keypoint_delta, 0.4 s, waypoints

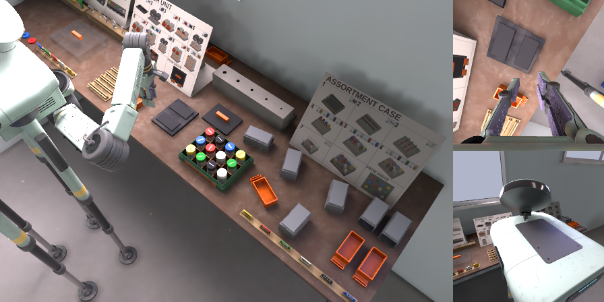R -273 1000 900, 1 100 0, -29 0 -96, 34. Base. Camera 1143, 0 83 56, 100 0 0

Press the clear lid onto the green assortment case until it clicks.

R424501590471501502526501500 B500500500
